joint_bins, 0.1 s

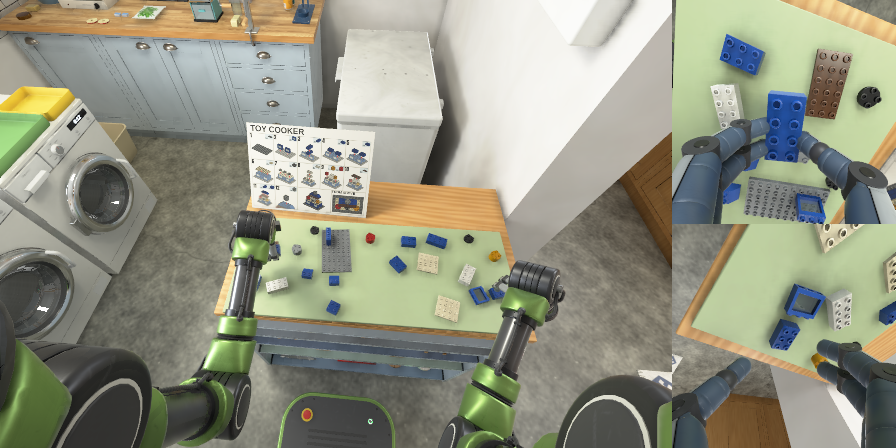R joints 25 -6 112 -31 -94 -68, 444 -439 114, 45 -9 -89, 64 72 25, 62, tips 0 -40 145, 12 39 147, -12 39 146. L joints 0 1 105 -9 -66 -166, 535 237 107, 0 0 -100, 97 23 0, 21, tips 0 18 145, 12 -19 147, -12 -19 147. Torso joints 788. Base. Camera 104 6 902, 56 5 -83, 9 -100 0

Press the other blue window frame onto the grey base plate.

129 129 127 133 125 142 125 128 128 128 128 128 128 128 128 128 128 128 128 128 128 128 12 128 128 128 128 128 128 128 128 128 128 128 128 128
